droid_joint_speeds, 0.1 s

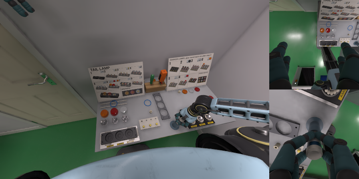R joints 38 98 -83 132 -112 51 19, 248 -345 109, -3 10 -99, -94 -35 0, 0, tips 20 -5 130, 19 8 131, -19 8 130, -19 -8 131. L joints 148 24 -135 48 -43 115 -77, 489 284 646, 0 0 -100, 0 -100 0, 112, tips 19 66 131, 19 -66 131, -19 -66 131, -19 66 131. Torso joints 872. Base. Head -10 54. Camera 125 -14 713, 58 -11 -81, -18 -98 0

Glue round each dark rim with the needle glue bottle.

[0.00, 0.00, 0.00, 0.00, 0.00, 0.00, 0.00, 0.76, 0.000, -0.053, -0.001, 0.000, 0.057, 0.003, 0.000, 0.055, 0.004, 0.000, -0.060, 0.000, 0.00, 0.00, 0.00, 0.00, 0.00, 0.00, 0.00, 0.00, 0.000, 0.000, 0.000, 0.000, 0.000, 0.000, 0.000, 0.000, 0.000, 0.000, 0.000, 0.000, 0.000, 0.000, 0.000, 0.00, 0.00, 0.00]
